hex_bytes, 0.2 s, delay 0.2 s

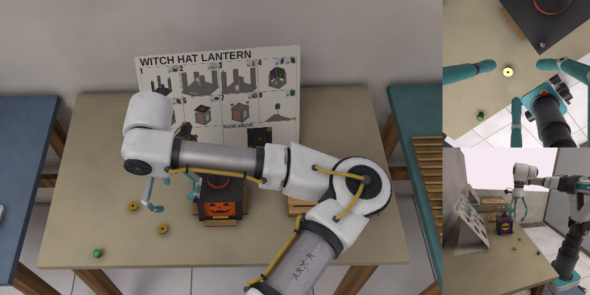R -153 894 464, 0 100 0, 38 0 -92, 64, tips 0 -38 199, 33 19 199, -33 20 200. Base. Camera 1048, -4 83 55, 100 4 0

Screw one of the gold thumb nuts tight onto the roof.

7667C99988128076D0A2D800800800800800800800800800800800800
